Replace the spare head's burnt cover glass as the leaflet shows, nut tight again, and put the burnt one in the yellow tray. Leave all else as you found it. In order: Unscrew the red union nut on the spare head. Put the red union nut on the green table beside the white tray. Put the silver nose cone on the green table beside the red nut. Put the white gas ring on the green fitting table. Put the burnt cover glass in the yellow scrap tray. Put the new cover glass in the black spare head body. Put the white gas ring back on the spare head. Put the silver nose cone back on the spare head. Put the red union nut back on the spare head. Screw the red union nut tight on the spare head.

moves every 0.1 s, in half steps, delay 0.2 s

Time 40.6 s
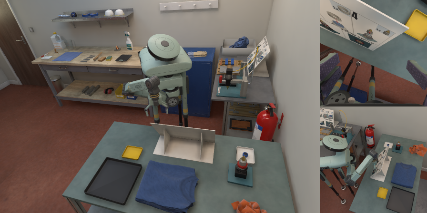C536 R471712521500600500401500484120e417695580

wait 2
R507496497500500498500
R516488493499502494500
R527480490500504490500e505500477
R535472490501506486500e506504464
R546464488502506482500e510502459
R555456486504508476500e513502452
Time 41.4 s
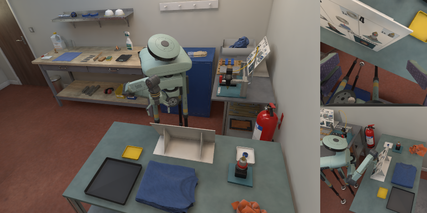C536 R475709520505600500401505486120e418694578

R565446486506508473500e519500445
R572438490509508469500e525500438
R579428496514508466500e531500431
R582418501519508463500e536502426
R583410505525506463500e543500422
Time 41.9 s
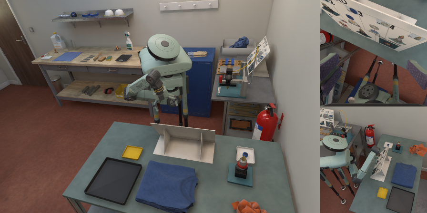C536 R491695517528596504404528495120e422694564

R583400513531504462500e552502420
R579394521538500462500e558502419
R572386527544496463500e566504421
R563382529551492465500e574502421
R550378530557486468500e584502423
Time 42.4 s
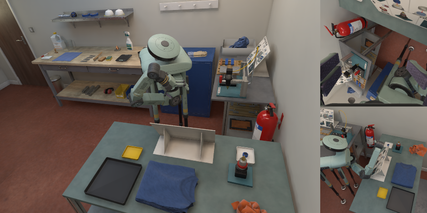C536 R512670520557578526418557510120e434694544

R538378530562480473500e589504428
R523382526564474480500e593504436
R510386517565470486500e597504445
R501392506566464491500e602504450
R493402494564458497500e607506457
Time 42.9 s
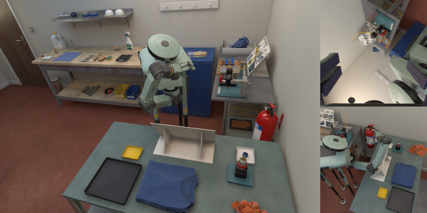C536 R522639527563539567429563530120e456693526

R486412482564452501500e605506465
R485422468561448504500e605506473
R486436456554446507500e601506483
R488448446551444510500e598506486
R496462439544444512500e590508492
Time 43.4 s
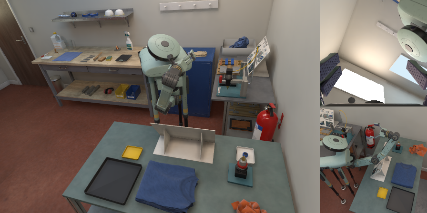C536 R519616523530493595416545530120e483693516

R499474434538444511500e587506498
R507484434533448510500e579504504
R514492433528450511500
R517498438524454510500
R519502445521458507500
